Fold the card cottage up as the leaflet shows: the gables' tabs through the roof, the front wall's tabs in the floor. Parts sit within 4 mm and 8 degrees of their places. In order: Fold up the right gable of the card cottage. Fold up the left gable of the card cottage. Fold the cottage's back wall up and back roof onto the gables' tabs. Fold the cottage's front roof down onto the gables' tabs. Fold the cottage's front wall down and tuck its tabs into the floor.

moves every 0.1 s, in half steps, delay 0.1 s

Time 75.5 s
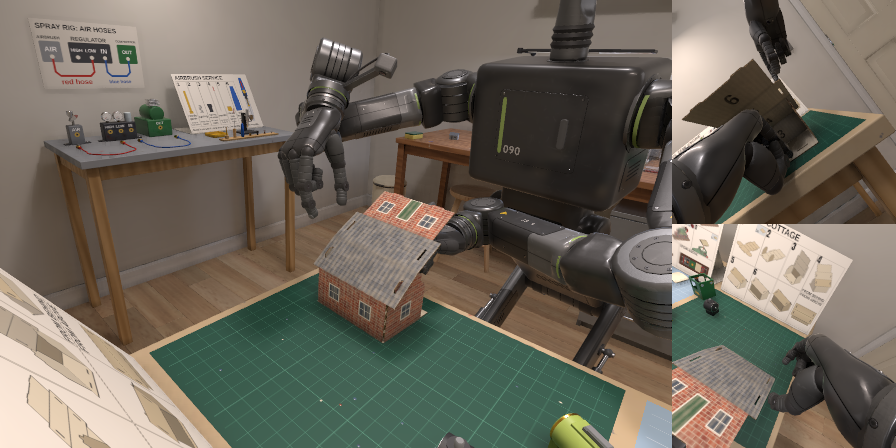C522 R496545386523596484437502422031t515515624i515579625m506544574r490540566l479539559e489533486 L522577390444572458557570543000t521457580i518456623m506456574r490459566l477461559e592550347

R545508450506516510500t500501500i500499500m500500501r500500501l500500501 L535494548504478498500i500498501e541628593
R549516459505512507500m500500501r500500501l500500501 L541494553502476497500i500499500e565646628
R547520467503508506500 L543492553501476498500e564626641
R532514481 L530494536498482499500e541570597
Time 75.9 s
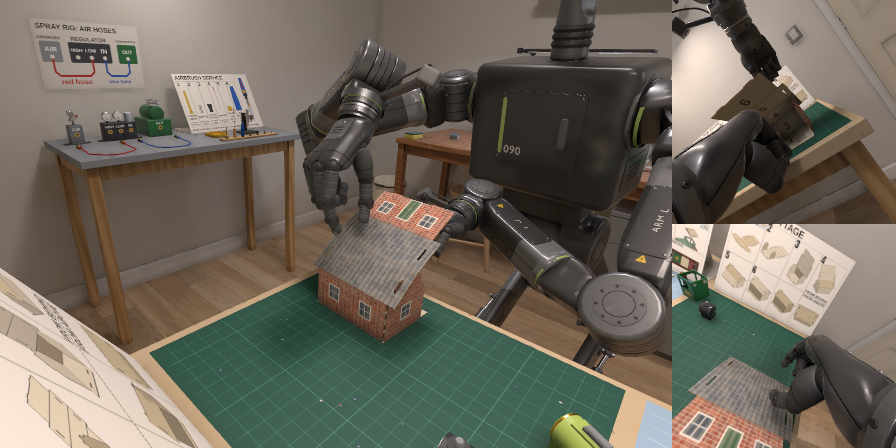C522 R505548377516598485430501429027t515518624i515575625m506544574r490540566l479539560e491532472 L530576400454574452551567554000t521456580i517453624m506456574r490459566l477461559e599574366

Li500501500e515524539
L502498501i500500501
L501500498
hold
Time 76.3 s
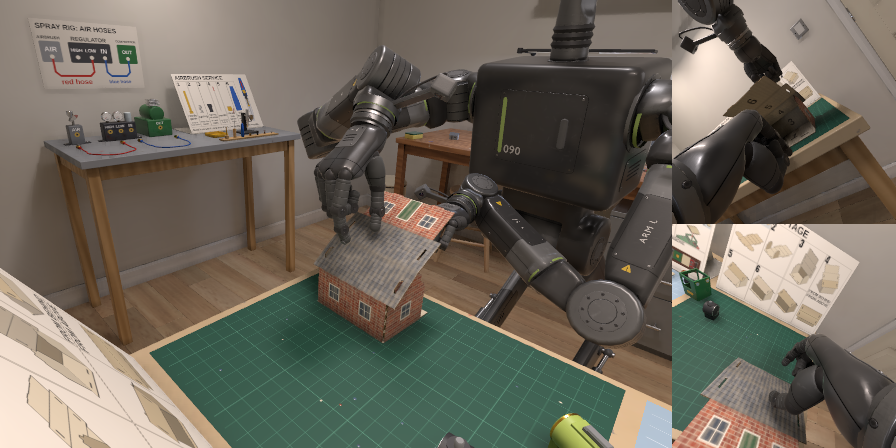C522 R507549375515598486429500430028t515517624i515576625m506544575r490540566l479539560e492533468 L532576403457574449548567556000t521456580i517452624m506456574r490459566l477461559e604583378

hold
R513508510500502500500
R522518517500504500500
R524530518
